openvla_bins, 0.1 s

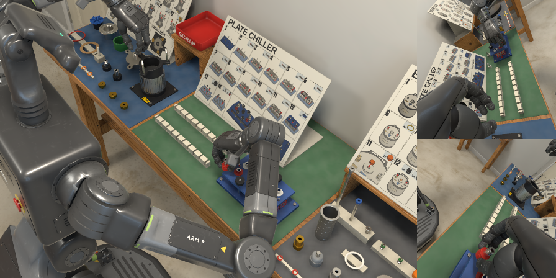R 49 72 1283, -1 67 75, -73 -51 45, 11, tips 15 33 124, 24 61 125, 5 58 125, -10 43 56, -22 42 51. L -218 -270 1366, 0 67 74, -87 -37 33, 14, tips 15 -32 124, 24 -61 126, 6 -61 125, -10 -40 66, -21 -39 59. Base. Camera 1103, 0 -67 -75

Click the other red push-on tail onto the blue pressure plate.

135 128 129 128 127 126 0 128 128 128 128 128 128 128 128 128 128 128 128 128 128 128 128 128 128 128 128 128 37 128 128 128 128 128 128 128 128 128 128 128 128 128 128 128 128 128 128
